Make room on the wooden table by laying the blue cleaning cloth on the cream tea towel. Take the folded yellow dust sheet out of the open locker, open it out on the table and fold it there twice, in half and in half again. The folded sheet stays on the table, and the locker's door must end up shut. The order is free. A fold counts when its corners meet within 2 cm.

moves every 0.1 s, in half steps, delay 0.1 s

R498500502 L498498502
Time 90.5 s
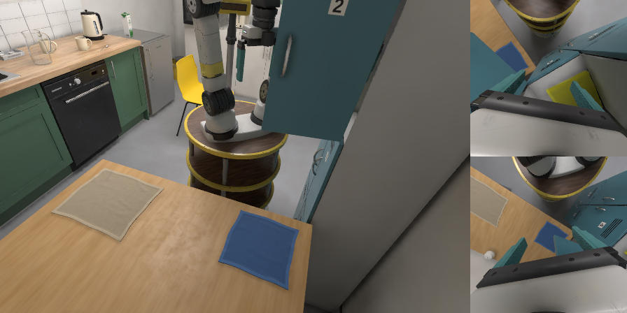C538 R524575448500600500590500544110e474532516 L606575455500600500590500544110e580534535

R495514509500492500500 L502502502498492500500
R488538520500482500500 L506506501496480501493
R478566533500468500500 L512508500492466499500
R469592544500456500500 L516512498488452500495
R466610547500448500500 L518514498486444500500
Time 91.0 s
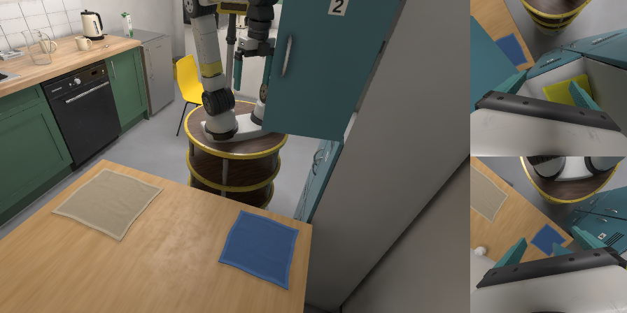C538 R519590454500600500578500563110e468534524 L609578455501600495576503565098e580533538

R466618547500444500500 L522518499486440500495
R472622532498444498500 L524518497484438498500
R477626509498446496496 L524516497484436498495
R489624479495462491500 L524516499486436500500
R504618449490486485493 L524518499486438500495
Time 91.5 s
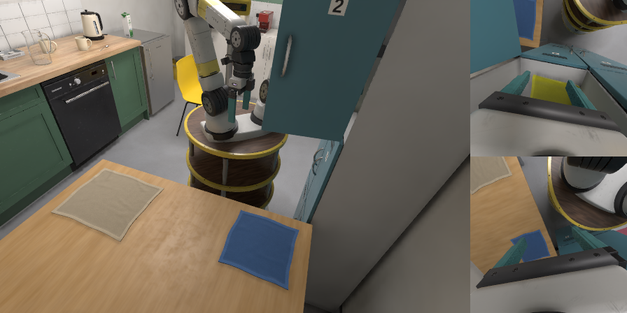C538 R513624458503600499540500592106e461537529 L615582454508598483528514595088e578532545

R513608426490502481500 L524516499484438500500
R519596411489506479500 L524514501484438500495
R524590402489508479500 L526516501486438498500
R525588398488508481495 L524516501486436498495
R525586398488508481500 L524516501484436500500
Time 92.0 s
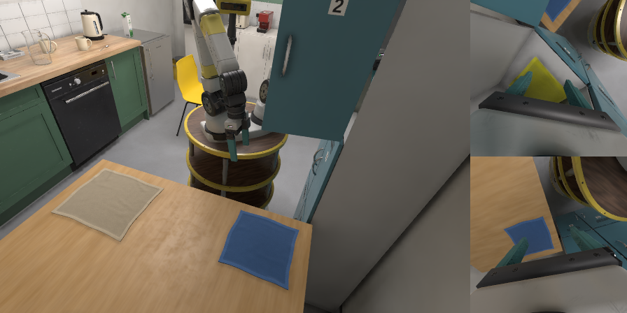C538 R518649437519598491542500591098e471533512 L622587453519596478477526594073e577532549

R525586396487506479497 L522518501484438500497
R523586394488508481500 L522520499486440500500
R521586393488508481497 L524524499488442500500
R523586394489508479500 L528534498488446500500
R525586396489508479500 L530544496488450500500
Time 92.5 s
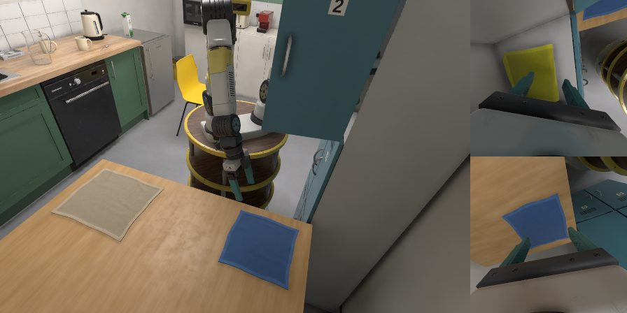C538 R524673410534592481547501588092e489538478 L629593452532593480431537562070e577532549

R528582406490506481500 L526544497490456499500
R532578421490506481500 L520534499492466499500
R537570441492506485500 L512520500494480499500
R537560461495504493497e461576428
R543556474498502496497e503562441
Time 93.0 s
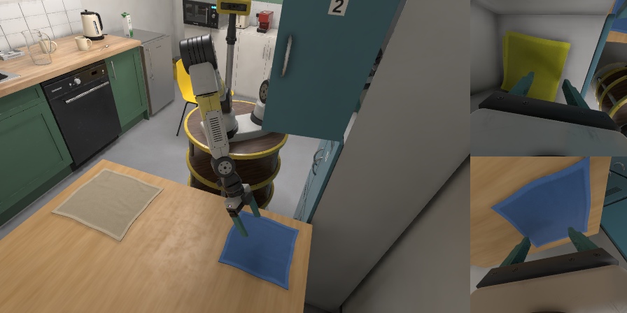C538 R532696390545585474551500586092e478559446 L634602451538591484416541535070e578532545

R546558484498500498497e550550449 L501500504
R543556488498500498500e580538460
R537546491e585530471
R524530495e560522482
R510512499
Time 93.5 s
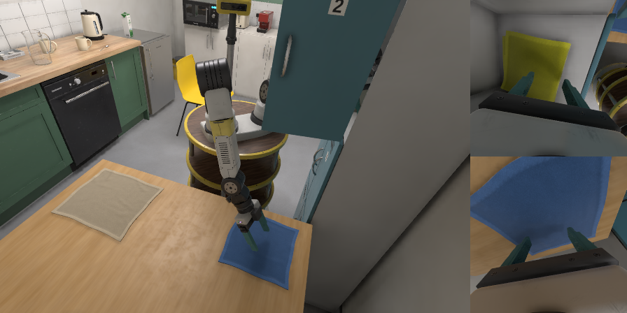C538 R543710386546585473551500586089e490572435 L634603451538591484416541535070e578532545

hold
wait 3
R500498502
R501496504
hold
L501498504
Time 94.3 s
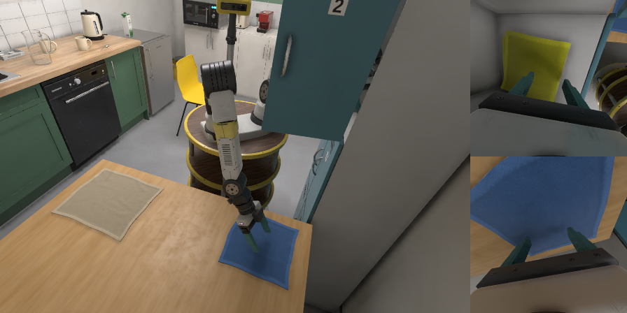C538 R544711386546585473551500586089e494572434 L634602451538591484416541535070e578532545

hold
hold
R500502502 L498502502500498500500
R500512502 L499518496
R498518502 L501534492500496500500
R496518502 L503534496
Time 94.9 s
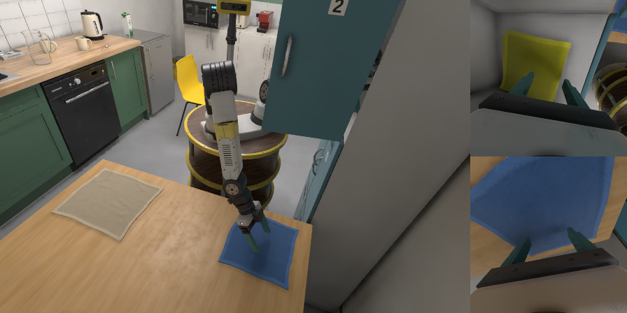C538 R544712386546585473551500586089e494573434 L634604451538591484416541535070e579533545

R495512505 L502526500
L502518504
L502512502500500500486
R500500502 L502508502
R500500502500500500486 L502508500500500500472
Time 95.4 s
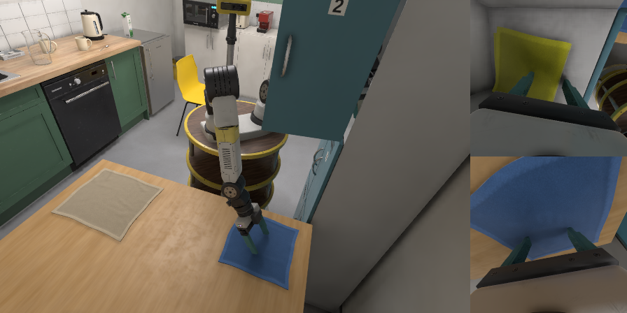C538 R543715387546585473551500586089e496575432 L635611450538591485415541533070e580533542

R500500502 L504510499
R498500502500500500471 L506510499500500500460
R497500504 L504504499500500500475
R495498505500500500460 L502502502500500500482
R495498505 L504504501
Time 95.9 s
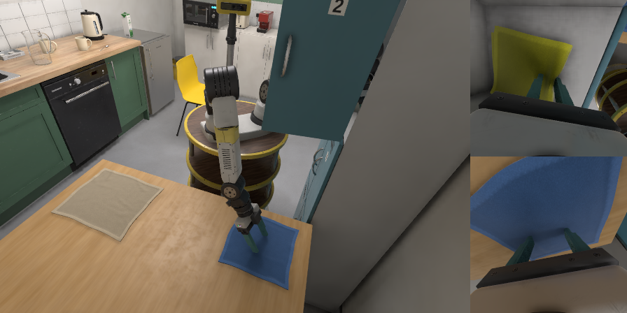C538 R542716387546585473551500586053e496575432 L636613449537592486415540534018e580533541

R497498504500500500485 L506506501498500498493
R497498504 L506506499498500500493
R497498504500500500485 L504504501500500500495
R497500504 L502504502502500500495
R497500504500500500485 L500504502500500500495
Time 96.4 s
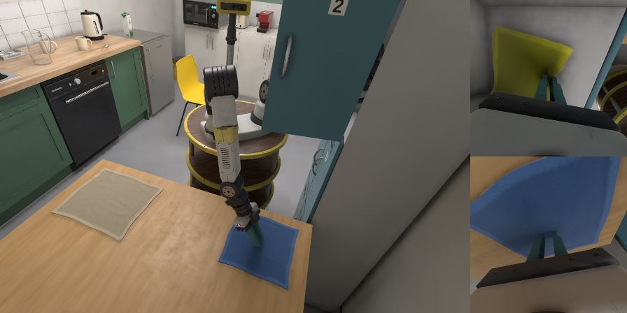C538 R541715388546585473551500586015e495575432 L637613449538591485415541533009e581533540

R495498505
L502504504
R498502502
hold
hold
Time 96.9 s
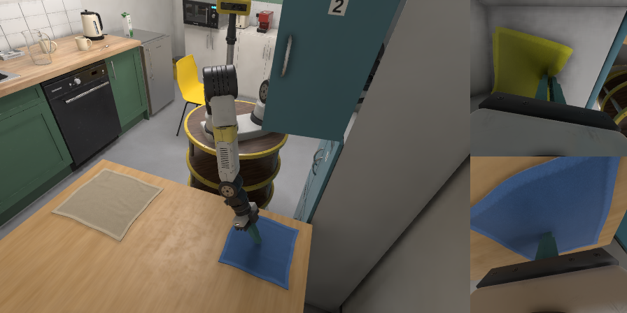C538 R540716388546585473551500586000e495575432 L638613449538591485415541533008e580533540

R502498502500500500530
R506496499
R508492497498500500540e516498502
R510490497498500500540e523496505
R512492496500500500540e521498503
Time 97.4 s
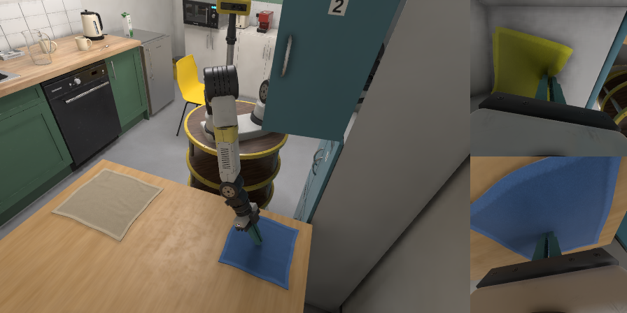C538 R541715387546585473551500586016e497575433 L638613449538591485415541533008e580533540

R510498497500500500538e518502500
R510502497e520506497
R510504497e522508497
R508506497e520508497
R502508500e514510496
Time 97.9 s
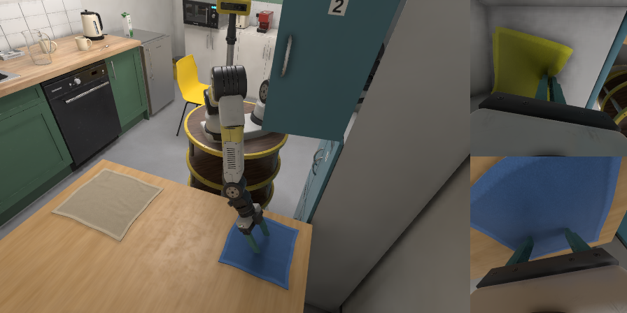C538 R544715386546585473551500586076e502575433 L638613449538591485415541533008e580533540

R500508502
hold
R500502502500500500490
R498500502500500500490
R497500504500500500490
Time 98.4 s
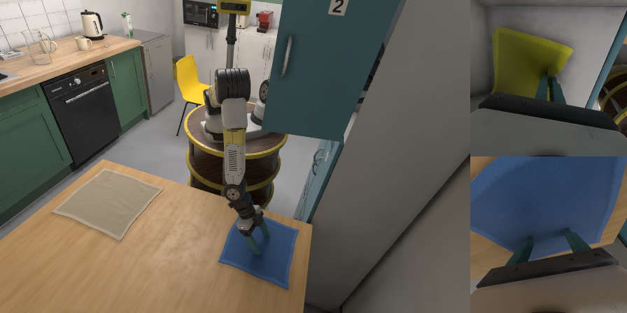C538 R545717386546585473551500586076e504576432 L638613449538591485415541533008e580533540

R495500505
R497500504500500500490
R497500504500500500490
R495500505500500500490
R495500505
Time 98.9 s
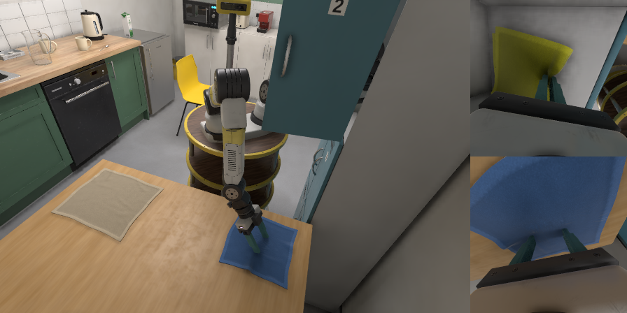C538 R543717386546585473551500586056e504576432 L638613449538591485415541533008e580533540

R497500504500500500490
R497500504500500502490
R495500505500500502490
R495500505500500500490
R496500502500500500490
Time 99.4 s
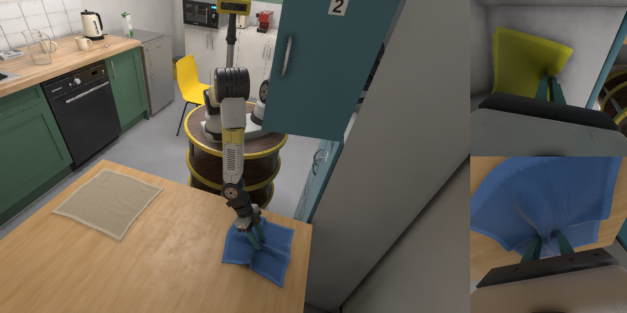C538 R542717387546585473551500586036e504576433 L638613449538591485415541533008e580533540

R498500502500500500490
R500498502500500500490
R498500502500500500490
R500500502500500500492
R500500502500500500492
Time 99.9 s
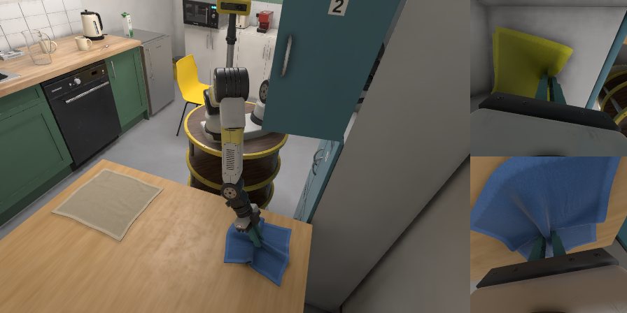C538 R542717387546585473551500586009e503576433 L638613449538591485415541533008e580533540

R500500502500500500495
hold
hold
hold
R493472505 L493480505
R483442506 L485454508
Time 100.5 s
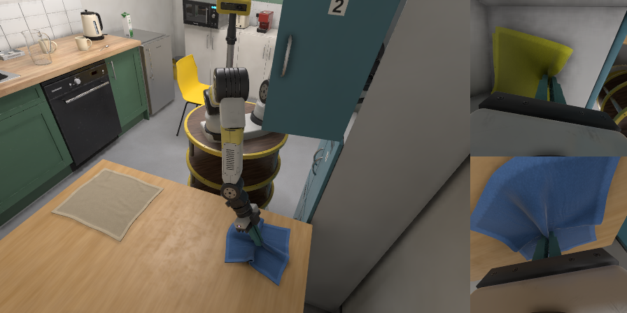C538 R541715387546585473551500586005e502574434 L637612449538591485415541533008e580533541

R473410509 L475434511
R463390513 L462430515502502500500
R444384519502506502500 L438442522504510503500
R427392525507510505500 L415460529507518505500
R407406532511518509500 L401474533509522507500
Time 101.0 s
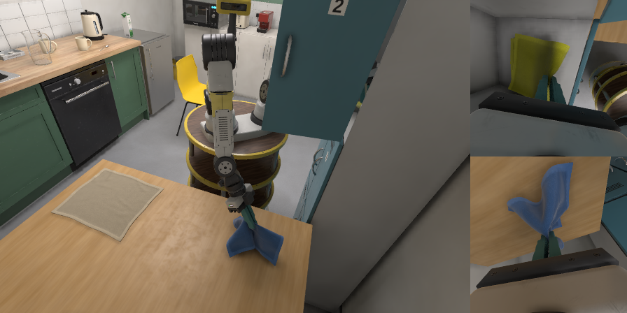C538 R529687391543586472554500584005e491552453 L623597454535593485417538540008e576532549

R394420536515526510500 L398482535511522509500
R386430539518528512500 L398486537511522509500
R380436539518528512500 L400486539511524509500
R374446542518530512500 L406486552511526509500
R370456543518530512500 L418488565511530509500
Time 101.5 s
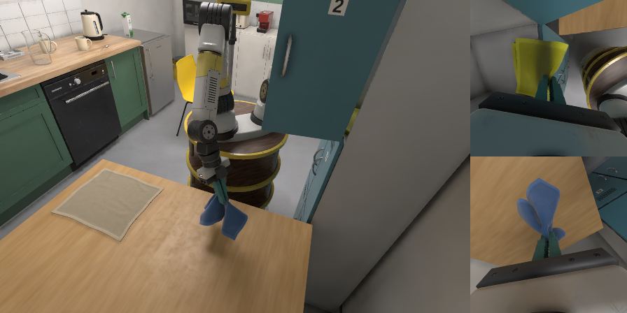C538 R501670400530592475572495569005e488541471 L599593462526596487424529559008e573532558

R368468541516524512500 L442492568511542509500
R366480539513520510500 L470496562509554507500
R364492540511518509500 L489498560509562505500
R364502538511518507500 L498500565508564503500
R366508537511518507500e490514469 L509500569506564503500e514522565
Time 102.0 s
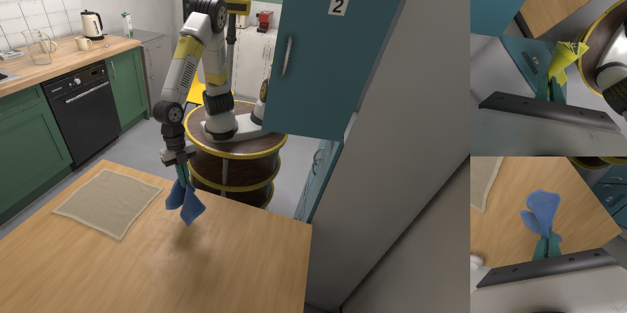C538 R465664410518597482585494553005e481537480 L588591479515598486458519589008e571535575

R366510537509518509500 L518502574506564503500e521526566
R366510539509516509500 L522504578508566501500e522528562
R364510540509516507500 L522502580508566501500e525532557
R366510539509516507500 L524502580508564503500e531534554
R370512537509518509500 L524504580508564503500e535536550
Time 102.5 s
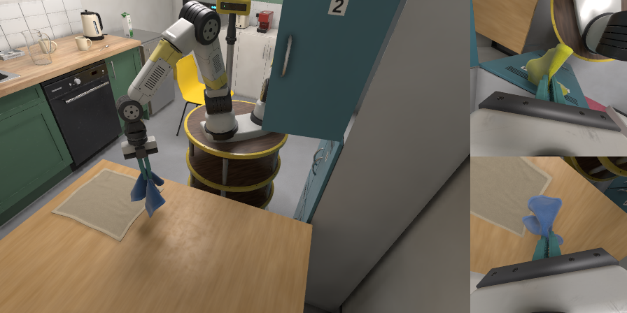C538 R428667420510599489592495538005e476543470 L592592499504599486516514598007e576543593

R376522536509518509500 L525504582508566501500e538538548
R385536535509516507500 L524504580506566501500e544542545
R403552532507512505500 L524502576506562501500e545542539
R421562528505508505500 L523502570506556501500e544538531
R435570524503508506500 L517500554506544501500e537530520
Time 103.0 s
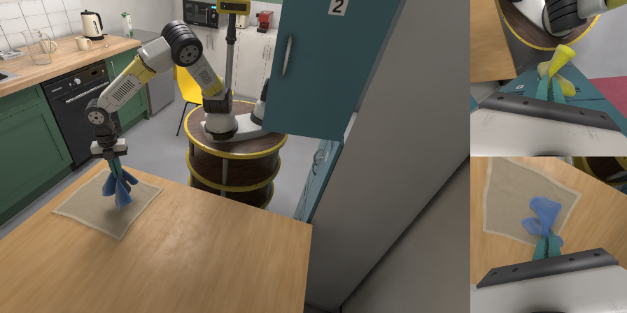C538 R396679429503600497597498525005e461558453 L599594522494599492571510570007e590557608

R443574523503508506500 L513500539504530499500
R446574521502508504500 L507500521504516499500
R446572521502506504500 L501500510502506500500
R452564518
R458554515
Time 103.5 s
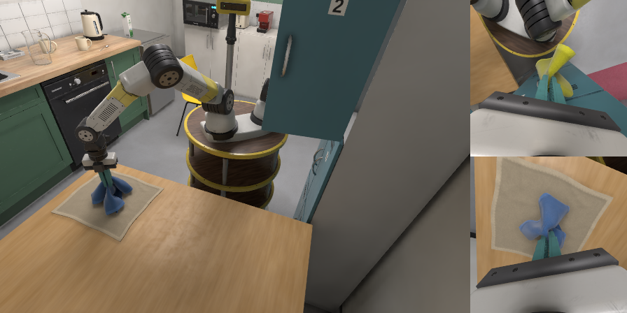C538 R381699435500600500598500520005e447574446 L601594527492600496580509559007e593560610

R460550515
R460548517
R462544515
R467538512498502500512e471540496
R481520508e485524496
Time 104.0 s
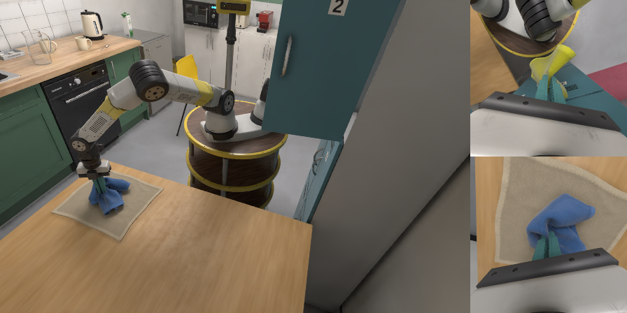C538 R370712438500600500598500520005e436586445 L601594527492600496580509559007e593560610

R495502507500500500528e496504501
R501494506
R501494506500500502540
R501496506500502502528
R501496504
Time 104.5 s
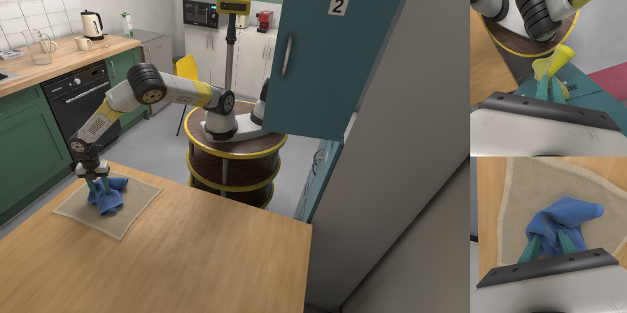C538 R370712439500600500598500519050e435586446 L601594527493600496580509559007e593559610

hold
hold
R500498502
hold
hold
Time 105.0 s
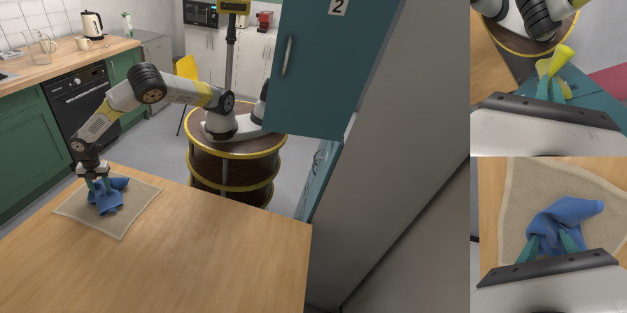C538 R369711440499600500598500519050e436586446 L601594527493600496580509559007e593559610

hold
hold
hold
hold
hold
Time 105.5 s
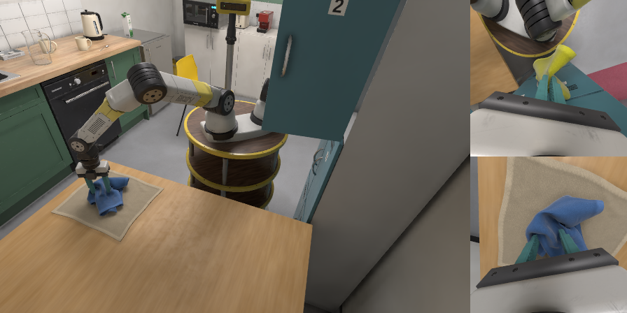C538 R369711440499600500598500519050e436586446 L601594527492600496580509559007e593559610

hold
hold
R500472502
R500440502
R508410501
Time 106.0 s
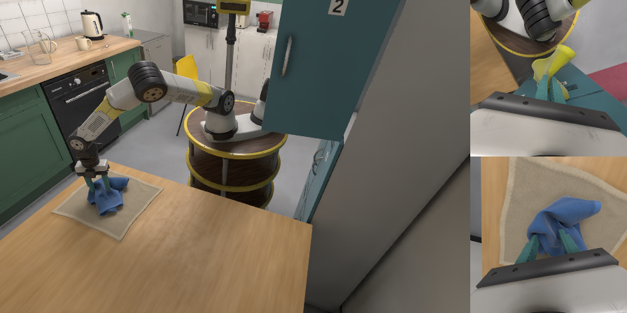C538 R369705439499600500598501519050e437582447 L601594527493600496580509559007e593559610

R520392499498498498496
R552394493493490493500e550422532
R585406487488482487492e554418542
R608420480484478486500e555418551
R616430479482478484495
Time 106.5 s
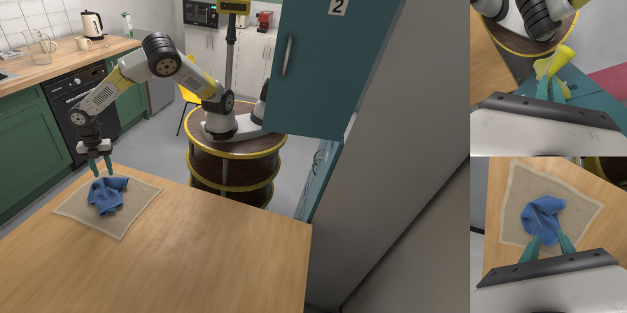C538 R386680436507599492595496530042e451560457 L601594527493600496580508559007e593559610

R620434479484478484500
R620434479484478484496
R622434476484478482500
R620434477484478482496
R620434479484478484500
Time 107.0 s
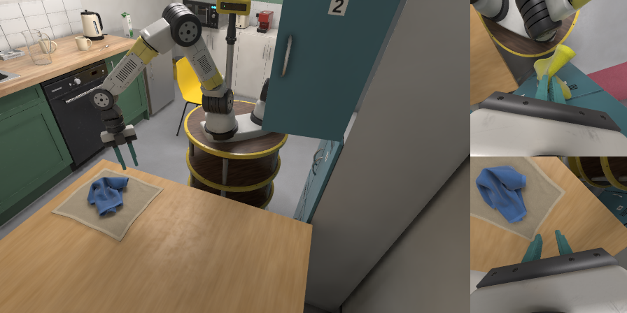C538 R416664431522596480587490548029e461545473 L601594527493600496580509559007e593559610

R622432478482478484496
R622432480482478484500
R621432481484478484495
R620432479484478484500
R620432479484478482496
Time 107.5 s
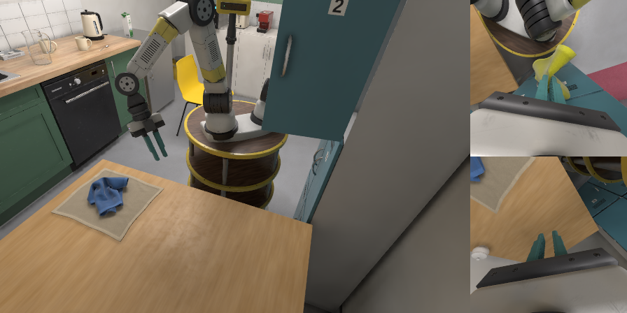C538 R448646425539588472574488566020e470535495 L601594527493600496580509559007e593559610

R619432481482478482500
R619432481482478484496
R619430481482478484500
R619432483484478484497
R619432483484478484500
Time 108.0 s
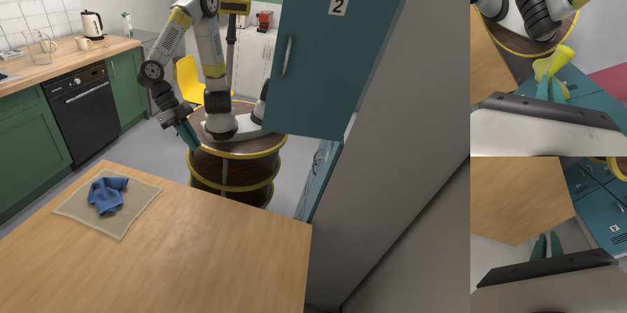C538 R484625419559575469555491583008e472533512 L601594527492600496580509559007e593559610

R619430481482478482500
R617430481482478482500
R609434484484480484500
R567458491489488491500e490502499
R522486497496496497503e482504500
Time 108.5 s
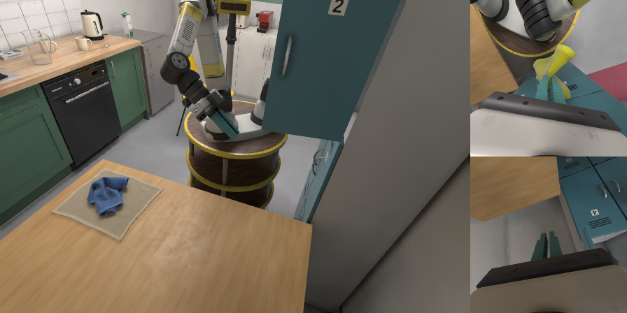C538 R512610415572563472539496592008e472533515 L601594527492600496580509559007e593559610

R498498500500500498503e478504501
R496500501500500498503e478506501 L498498502
R498498502500500498503e476506503
R498500502500500500503e474506503
R498500502500500500496e472508504
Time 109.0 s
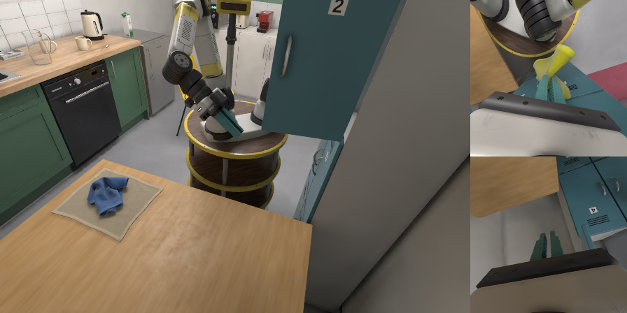C538 R513609415573562472538497592011e465534515 L601594527492600496580509559007e593559610

Re472508504 L498500502500502498500
Re468510504
Re464512505
Re462514503
Re458516503
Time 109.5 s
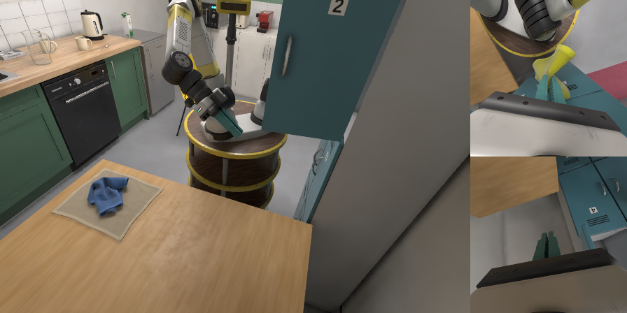C538 R513609415573562472538497592004e458536516 L601594527493600496580508559007e593560610

Re456518504
R498498502e454520502
Re452524500
Re451526498
Re451526498
